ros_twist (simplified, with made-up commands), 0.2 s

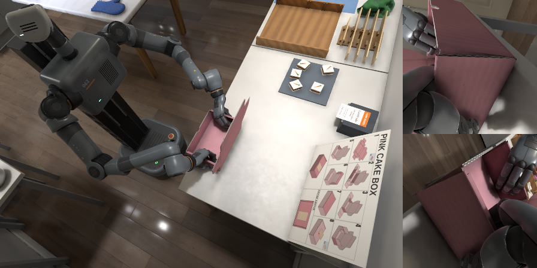R 672 -120 827, 41 -4 -91, -5 100 -7, 4, tips 15 41 122, 25 62 123, 6 61 123, -14 59 121. L 679 126 826, 67 2 -74, -5 100 -2, 6, tips 16 -43 122, 25 -64 124, 6 -66 123, -14 -67 121. Base. Camera 923 -341 1768, -33 33 -89, 89 43 -17

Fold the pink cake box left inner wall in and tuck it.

right_twist: {linear: {x: -0.082, y: 0.010, z: 0.000}, angular: {x: -0.01, y: 0.00, z: -0.06}}
right_gripper: {position: 0.000}
right_thumb: {thumb_x: -0.005, thumb_y: -0.027, thumb_z: 0.017}
right_index: {index_x: 0.000, index_y: 0.008, index_z: 0.005}
right_middle: {middle_x: 0.000, middle_y: 0.007, middle_z: 0.001}
right_ring: {ring_x: 0.000, ring_y: 0.006, ring_z: 0.002}
left_twist: {linear: {x: -0.049, y: 0.016, z: 0.031}, angular: {x: -0.01, y: 0.10, z: 0.00}}
left_gripper: {position: 0.000}
left_thumb: {thumb_x: 0.000, thumb_y: 0.000, thumb_z: 0.000}
left_index: {index_x: 0.000, index_y: 0.000, index_z: 0.000}
left_middle: {middle_x: 0.000, middle_y: 0.000, middle_z: 0.000}
left_ring: {ring_x: 0.000, ring_y: 0.000, ring_z: 0.000}
cmd_vel: {linear: {x: 0.000, y: 0.000}, angular: {z: 0.00}}
